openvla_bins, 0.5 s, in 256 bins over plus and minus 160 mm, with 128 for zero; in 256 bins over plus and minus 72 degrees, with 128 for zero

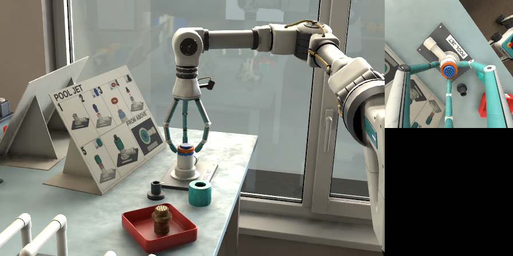R -18 52 1557, -2 95 31, 7 32 -95, 56, tips 0 -34 199, 29 17 200, -30 17 200. Base. Camera 638, 2 -95 -31

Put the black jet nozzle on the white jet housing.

129 114 124 128 128 128 83 128 128 128 128 128 128 128 128 128 128 128 128
